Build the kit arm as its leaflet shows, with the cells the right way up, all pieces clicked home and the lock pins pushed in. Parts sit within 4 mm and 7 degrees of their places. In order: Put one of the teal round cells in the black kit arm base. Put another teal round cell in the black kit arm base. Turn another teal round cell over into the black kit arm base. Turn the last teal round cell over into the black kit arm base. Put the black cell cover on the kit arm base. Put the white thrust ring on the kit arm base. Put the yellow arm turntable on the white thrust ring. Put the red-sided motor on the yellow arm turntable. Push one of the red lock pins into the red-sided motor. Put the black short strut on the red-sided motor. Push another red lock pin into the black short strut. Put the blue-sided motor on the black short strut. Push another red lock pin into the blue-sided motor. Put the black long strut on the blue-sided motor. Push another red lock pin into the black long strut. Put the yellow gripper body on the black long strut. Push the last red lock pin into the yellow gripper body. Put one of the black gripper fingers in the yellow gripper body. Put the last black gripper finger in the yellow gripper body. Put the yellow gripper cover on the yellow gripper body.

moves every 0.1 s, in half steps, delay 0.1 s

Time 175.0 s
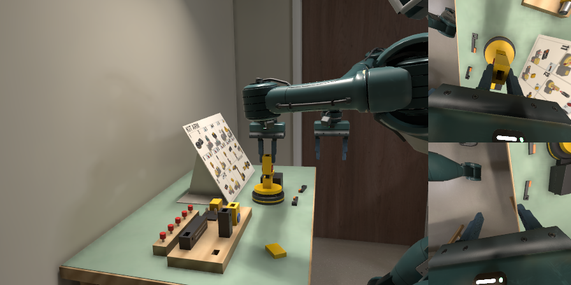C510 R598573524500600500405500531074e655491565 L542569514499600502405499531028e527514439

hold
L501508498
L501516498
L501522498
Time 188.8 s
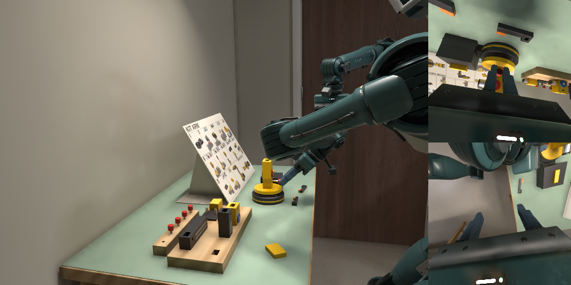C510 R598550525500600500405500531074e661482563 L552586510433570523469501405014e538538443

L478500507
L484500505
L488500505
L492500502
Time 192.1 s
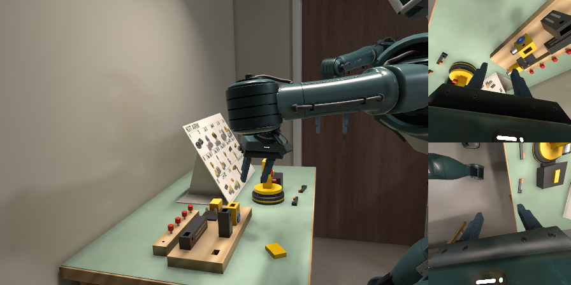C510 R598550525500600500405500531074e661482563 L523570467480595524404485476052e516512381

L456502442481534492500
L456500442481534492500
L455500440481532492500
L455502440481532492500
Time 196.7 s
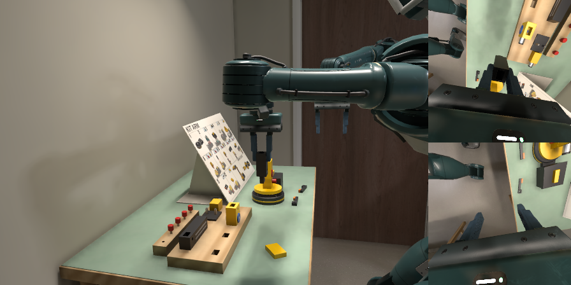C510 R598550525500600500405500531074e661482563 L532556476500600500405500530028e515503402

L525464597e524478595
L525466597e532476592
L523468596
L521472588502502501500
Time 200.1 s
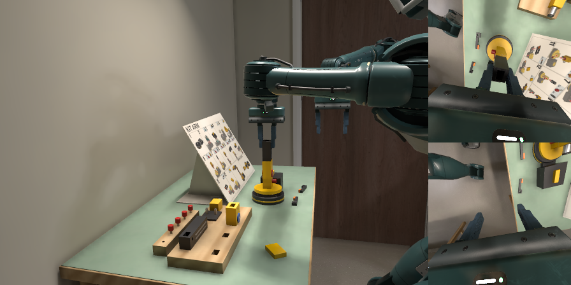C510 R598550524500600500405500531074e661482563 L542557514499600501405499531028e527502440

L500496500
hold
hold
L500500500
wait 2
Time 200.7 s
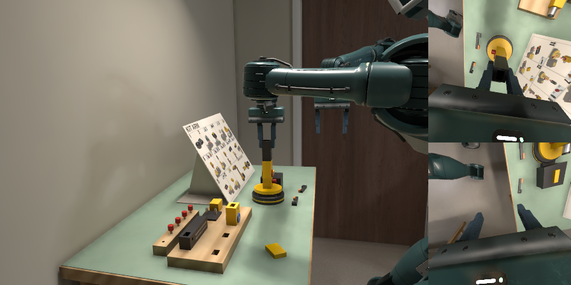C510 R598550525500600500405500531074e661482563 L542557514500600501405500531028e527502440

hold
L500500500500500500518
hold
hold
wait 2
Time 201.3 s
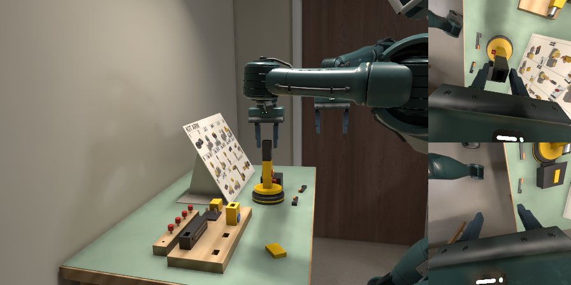C510 R598550525500600500405500531074e661482563 L542556514500600501405500531046e527502440

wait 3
R495498518 L501484498
R487494536 L501468498
R480492562 L498452499
R472492582 L490446493499500502487
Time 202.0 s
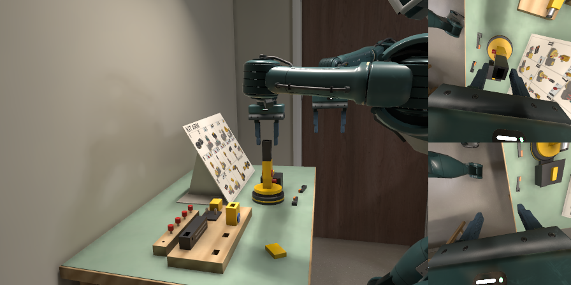C510 R597550528500600500405500531074e662483563 L542553514500600501405500531046e527501439

R469498592 L470466472495502504500
R470506590 L444490452492504507500
R477508572e493502501 L428510436490506510500e473494449
R484506546 L422516429490506510500e471494444
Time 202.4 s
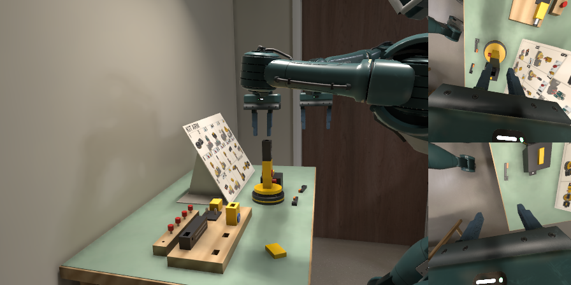C510 R590549547500600499405501531074e663486564 L535546508497600498405498532033e525497435

R492502523 L418518424489506512500
L419522427487506511500
R499502502 L419526427485506510500
L421526428483506511500
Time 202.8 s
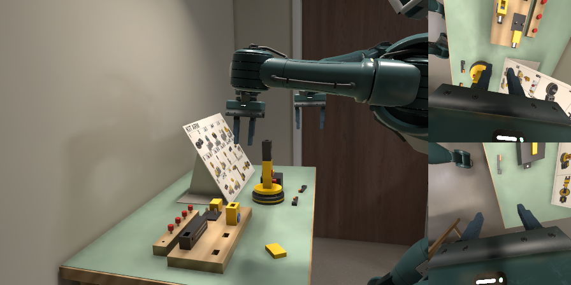C510 R588550553500600500405500531074e662486564 L518550492488599490407492537033e519497423

L422528429480506512500e490502460
L422534429478508511500e492502468
L421536428476508510500e493510476
L423538427474506511500e494514481
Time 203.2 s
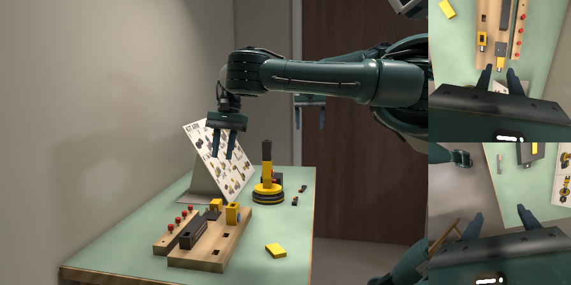C510 R588551554500600500405500531074e662486564 L501556476479595477410491543033e517498414

L425542428471506512500e497512489
L424544430471506512500
L426542431469506511500
L428542432469506511500
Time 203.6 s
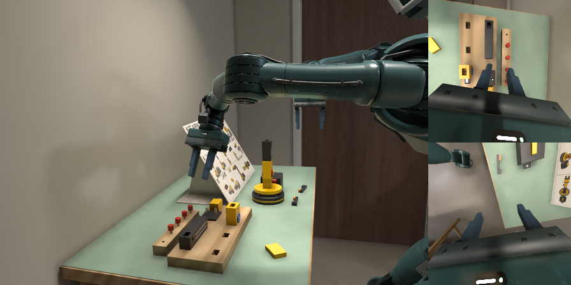C510 R588550554500600500405500531074e662486564 L484565461471587459413494549033e516502411

L432546436471506512500
L439546444474506511500
L462544466483504507500
L482542483
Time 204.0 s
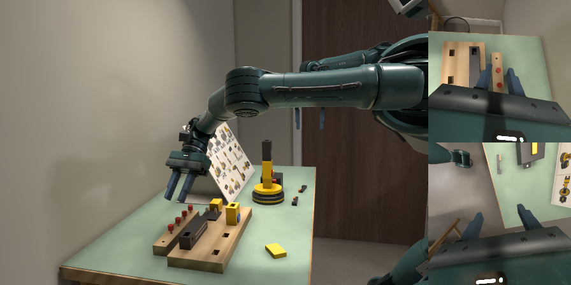C510 R588550553500600500405500531074e662486564 L469575447463573443415499553033e516508412

L495526497499502502500
hold
L502500501
hold
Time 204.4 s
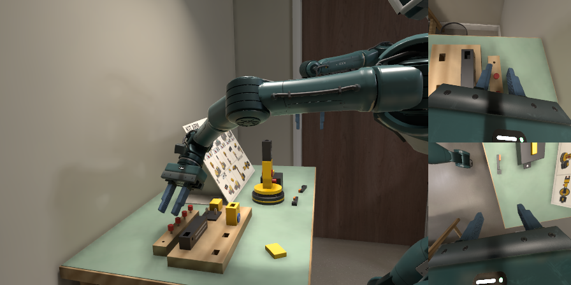C510 R588550554500600500405500531074e662486564 L467581445461571441416499554033e516512414

L500502500
L501512503501498498500e502502508
L501524503499498497500e505512512
L500534500e505518516
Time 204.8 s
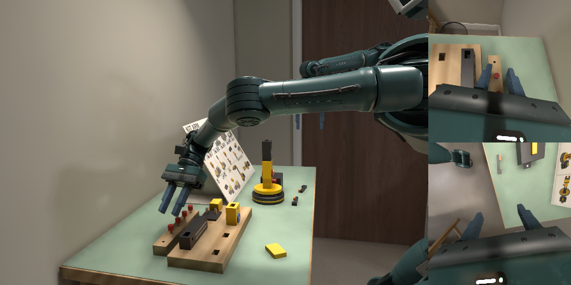C510 R588550553500600500405500531074e662486564 L467582445462571441416499554033e516512414

L500538500
L502532501
L500520500
L500510500
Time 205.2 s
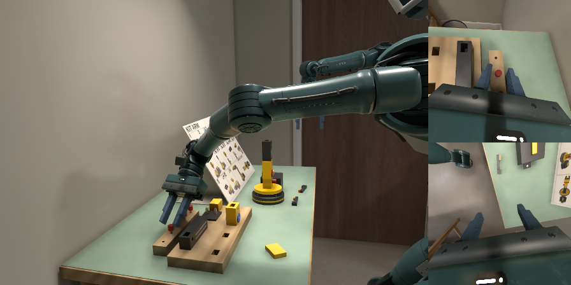C510 R588550554500600500405500531074e662486564 L467589445463571441416500554033e517516417

hold
hold
L500500500501500498467
hold
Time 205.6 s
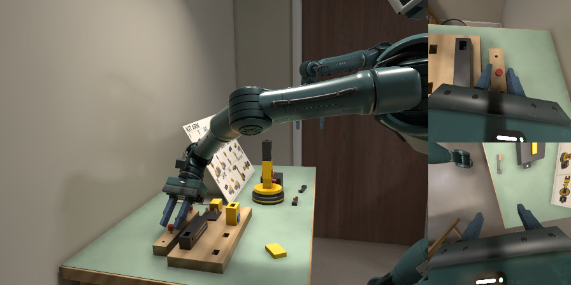C510 R588550554500600500405500531074e662486564 L467591445462571441416500554033e517517417

L500498500500500500500
hold
L500500500
hold
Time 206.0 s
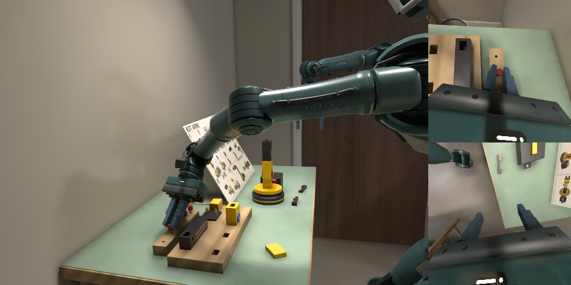C510 R588550554500600500405500531074e662486564 L467590445463572441416500554014e517517417

hold
hold
L500490500
L500478500
L500462500
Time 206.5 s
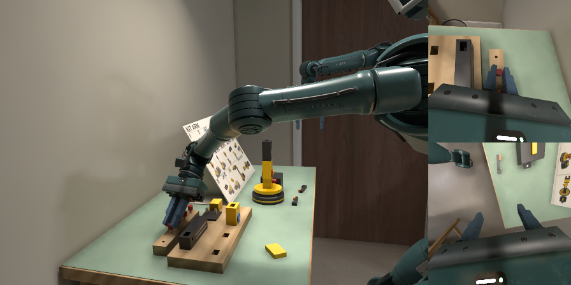C510 R588550554500600500405500531074e662486564 L467589445463572441416500554014e517517417

L503452499
L513450500505494503500
L528456504511490506500
L548464503518484509500
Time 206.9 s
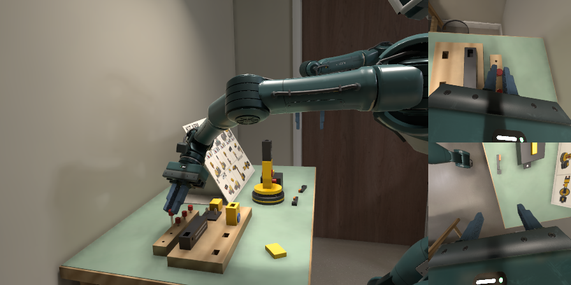C510 R588550554500600500405500531074e662486564 L469579445463573442414497552014e516511413

L563468505523480512500
L569472507527478512500e495472459
L568474509527478512500
L570478513527476512500
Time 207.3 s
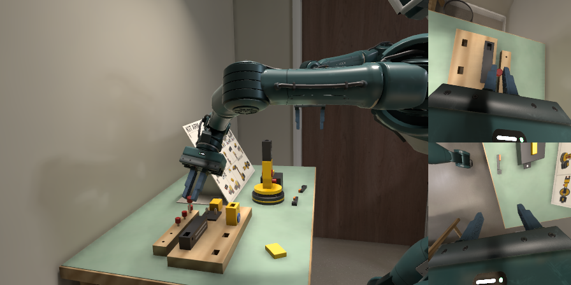C510 R588550553500600500405500531074e662486564 L483572446463579451409481537014e515505404

L570480517529476513500
L567484523526476514500
L565488526526476514500
L564492532527478512500
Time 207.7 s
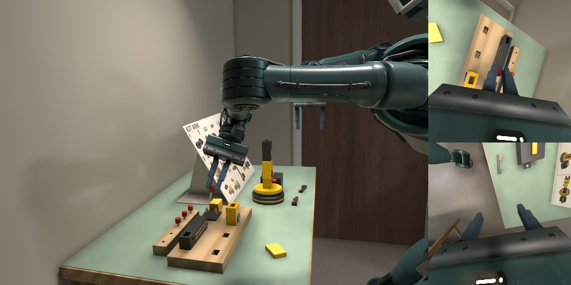C510 R588550553500600500405500531074e662486564 L497568451462584461408465515014e514503399

L562496536529478513500
L561498542529478513500e502504526
L559500546526478514500e503500533
L559504550526478514500
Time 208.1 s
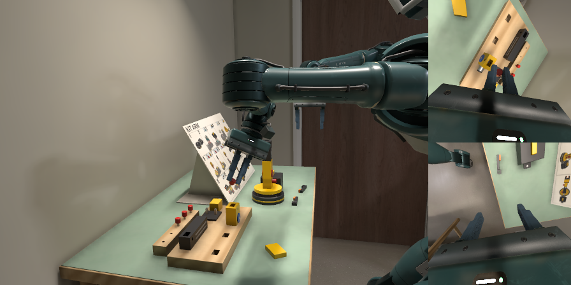C510 R588550554500600500405500531074e662486564 L511567459458587473411455492014e514504402

L558506552529478513500
L556506553529478513500
L557508554529476513500e514502562
L557506554527478512500e519488567
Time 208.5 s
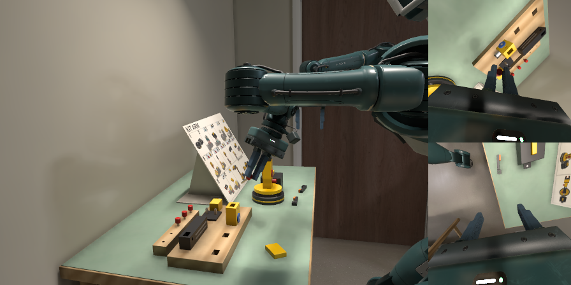C510 R588550553500600500405500531074e662486564 L524568470453586483420450467014e516506412

L557504554526478514500e520494565
L556506553528478515500e527492569
L556506553529478513500e534488573
L558504552529478513500e538484573
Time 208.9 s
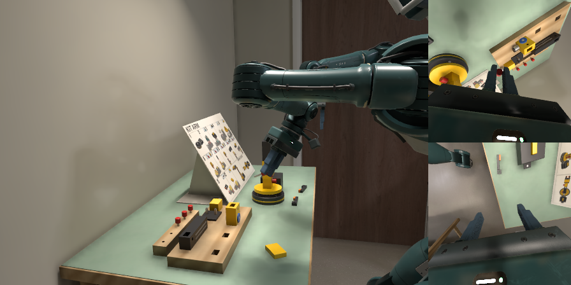C510 R588551553500600500405500531074e662486564 L536570482445583492433451444014e520504427

L557502551529478513500e546482575
L557506551529478513500e552482573
L556504553529478513500e555494571
L556502553526478514500e556508564
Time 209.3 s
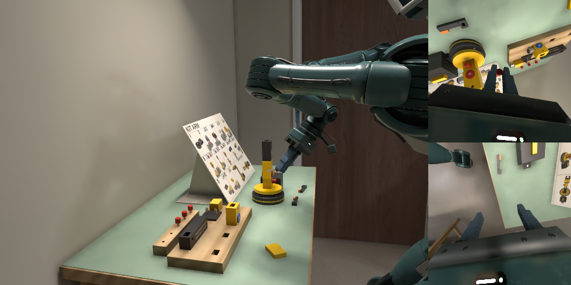C510 R588550554500600500405500531074e662486564 L549571493437578500449459424014e530501443

L555504550526478514500e560520562
L549504549526480514500
L537502545524482511500
L510504533517488507500
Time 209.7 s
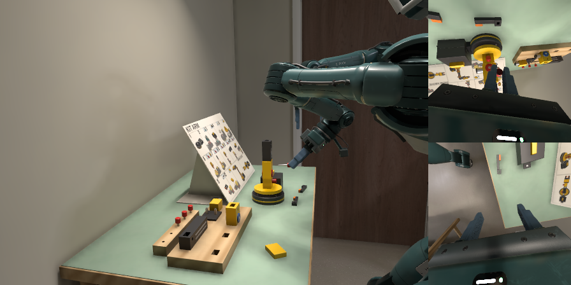C510 R588550554500600500405500531074e662486564 L559571504429570503466470411014e543504457

L483502523
L483500511502500501500
hold
hold
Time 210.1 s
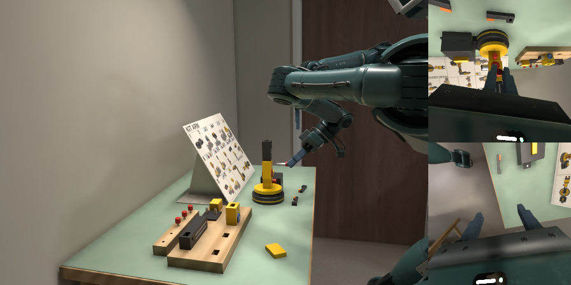C510 R588550553500600500405500531074e662486564 L558572508427569504470475408014e546506459

L500500500
L497500501
L493500501
L490498501
L486498504
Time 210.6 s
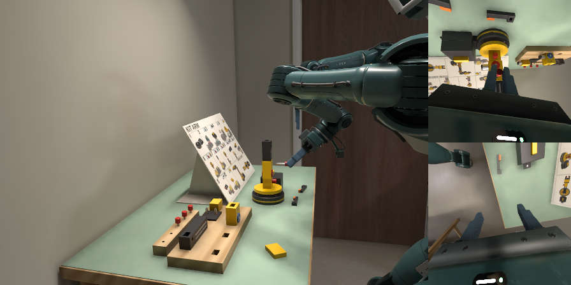C510 R588550554500600500405500531074e662486564 L557572508427569504470475408014e545506459

L484500505
L485500503
L487500502
L492500502
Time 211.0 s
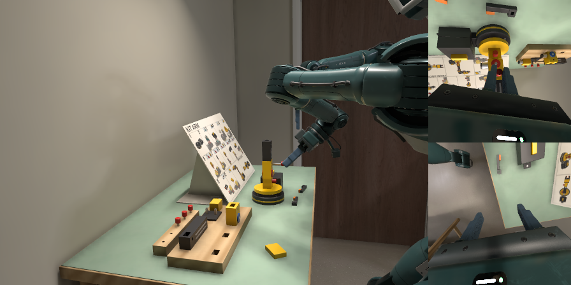C510 R588550554500600500405500531074e662486564 L554571509427569504470475408014e544505458

L494500503
hold
hold
hold
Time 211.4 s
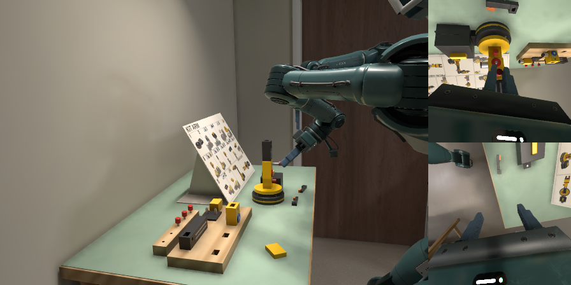C510 R588550554500600500405500531074e662486564 L553571510427569504470475408014e544505458

L497500501
L492500502
L484500505
L478500507
L478500507
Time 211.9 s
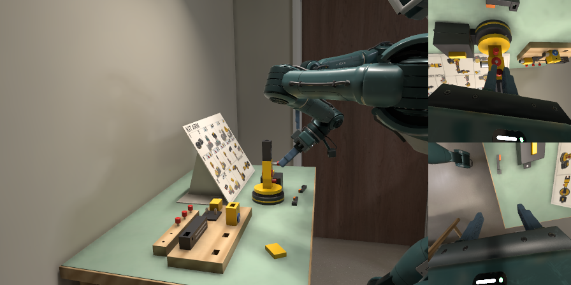C510 R588550554500600500405500531074e662486564 L551571510427569505470474408014e543505457

L481500506e500490500
L488500505e500494500
L495500502
hold
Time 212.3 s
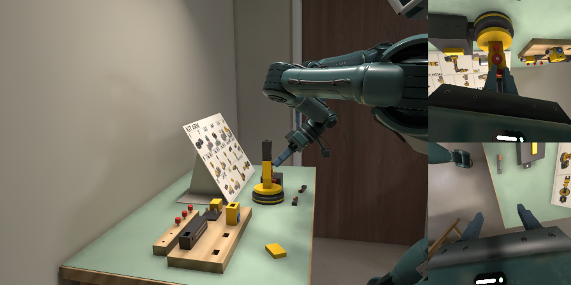C510 R588550554500600500405500531074e662486564 L547571512427569504470474408014e542504456

L497500501
hold
L497500501501498503500
hold
hold
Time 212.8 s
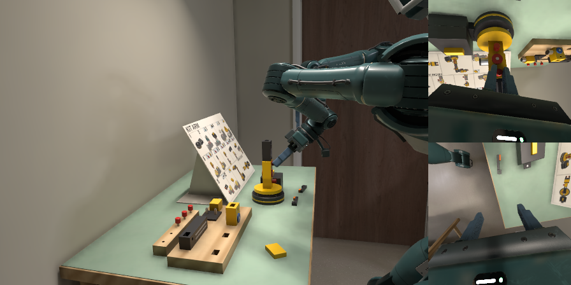C510 R588550553500600500405500531074e662486564 L547571511427568504471474408014e542504456

R500500500 L497500501500500500516
hold
hold
hold
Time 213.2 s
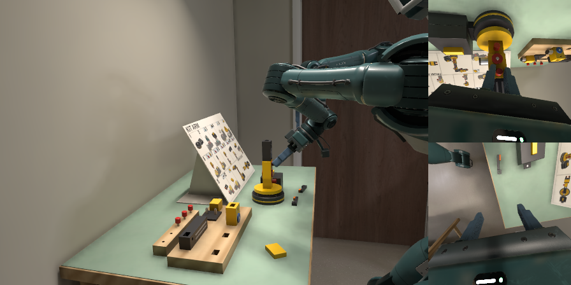C510 R588550554500600500405500531074e662486564 L547571512427568504471474408023e542504456

hold
hold
L514500496
L526500489500502500500
L535500480498506499500
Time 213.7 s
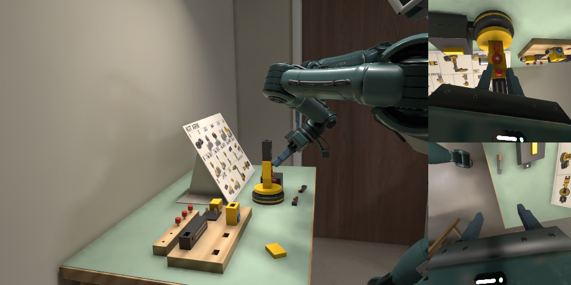C510 R588550554500600500405500531074e662486564 L548571511427568504471474408030e542505457

L532500470496510495522
L514502457491518491500
L491502450487526486500e452476454
L480504444485530485500e448472445
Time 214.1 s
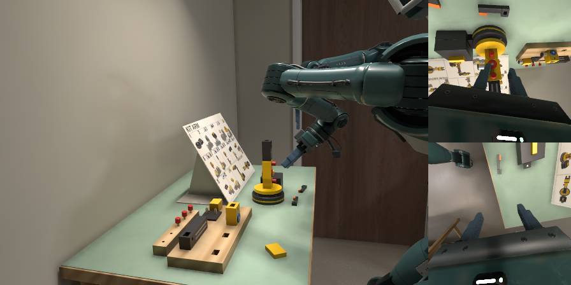C510 R588550554500600500405500531074e662486564 L554571505430571508462473411043e540504454

L478504443484532487500
L477502445483532484500
L477502445483532484500
L477502447485532485500
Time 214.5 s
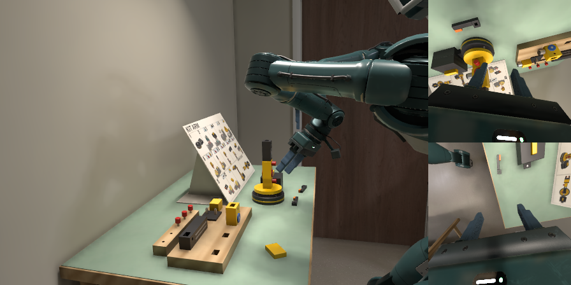C510 R588550554500600500405500531074e662486564 L549572493441579515439469427052e528498440

L475504446485532485500
L470504450485530485500
L468502453484530487500e474480418
L466502457483532486500e479480416
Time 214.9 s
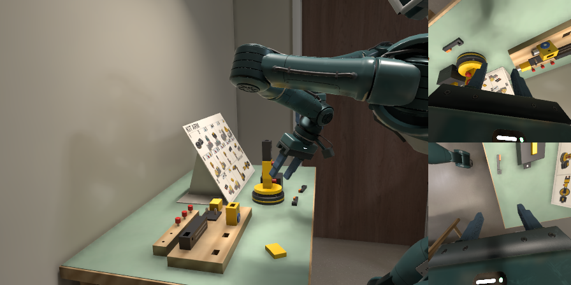C510 R588550553500600500405500531074e662486564 L544573481454587519421470447052e519495422

L463502460485532485500e485486415
L457502461485532485500
L455502465485532485500
L451502469484532487500
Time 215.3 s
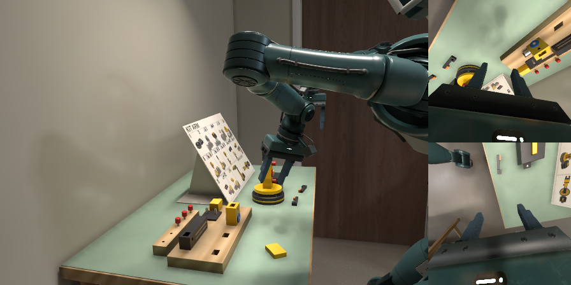C510 R588550553500600500405500531074e662486564 L536573472469593518408474472052e516492403

L447502472484532487500
L448502474485532485500
L446500473485532485500
L444500472484532487500
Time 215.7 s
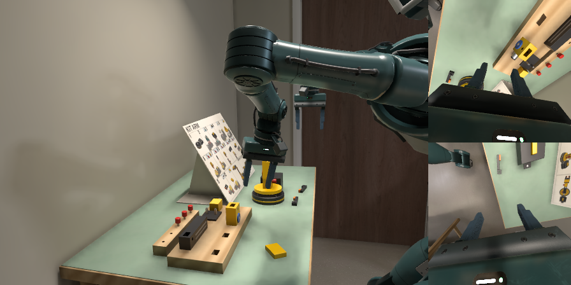C510 R588550554500600500405500531074e662486564 L525573466483598513401483497052e516492391

L446502473484532487500
L450506475485532485500
L455510478486528488500
L469522486492518494500e498508508
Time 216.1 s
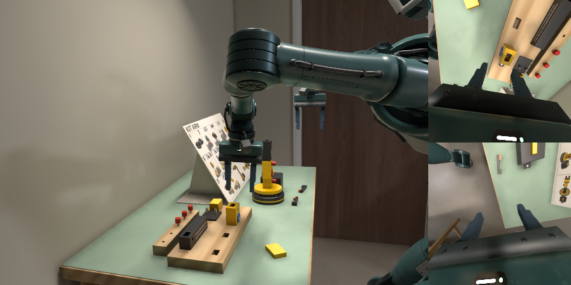C510 R588550554500600500405500531074e662486564 L513574460496600505403495522052e516494386

L486532492496508498500
L495522497
L498508499
L500500500500502500500
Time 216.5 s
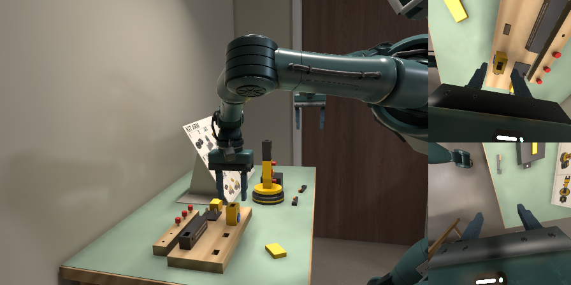C510 R588550554500600500405500531074e662486564 L509579458500600501405500530052e516496387

hold
hold
L500512500
L499526502500498500500
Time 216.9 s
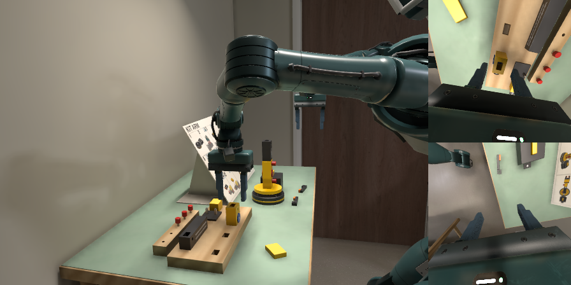C510 R588550554500600500405500531074e662486564 L509579458500600501405500531052e516496387

L501534503
L502532501
L500526500
L498518499
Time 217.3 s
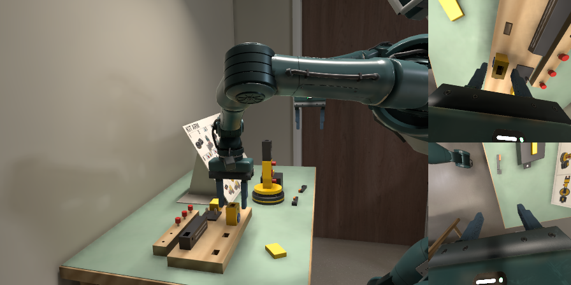C510 R588550554500600500405500531074e662486564 L509585458500600501405500530052e515499389

L498508499
hold
hold
L500500500500500500460
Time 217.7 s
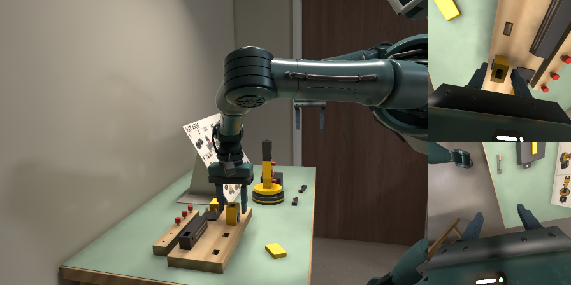C510 R588550554500600500405500531074e662486564 L508588458500600501405500530052e515500390

L500500500500500500460
L500500500500500500460
L502500501500500500460
hold
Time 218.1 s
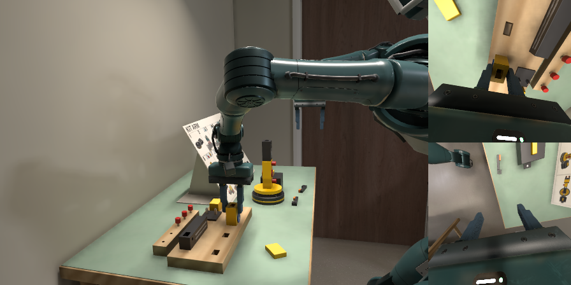C510 R588550554500600500405500531074e662486564 L508588458500600501405500530028e515500390

L500500500
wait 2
L500492500
L500480500
L500466500
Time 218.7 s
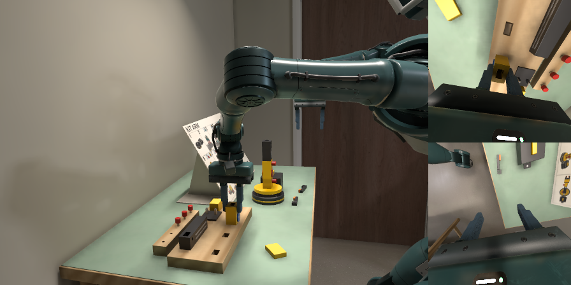C510 R588550554500600500405500531074e662486564 L509586458500600501405500530028e515500389

L502454501e504474493
L505448507
L510446519
L522440539
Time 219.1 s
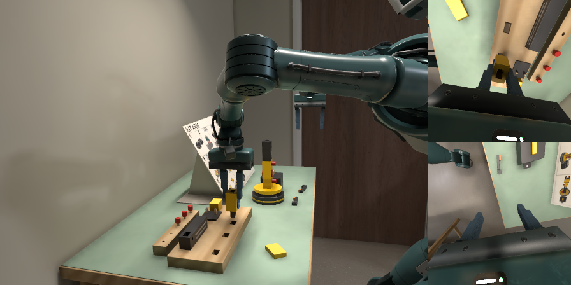C510 R588550553500600500405500531074e662486564 L509576459500600501405500530028e516496388

L533434556
L538432564e506464556
L539432566e511462560
L539434566e513464559
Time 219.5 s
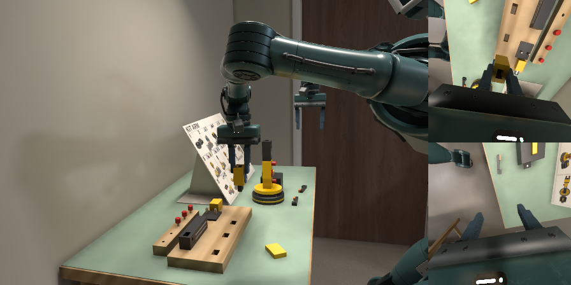C510 R588550554500600500405500531074e662486564 L516562471500600500405500530028e516489396

L540434569
L541438572
L544442571
L543444573
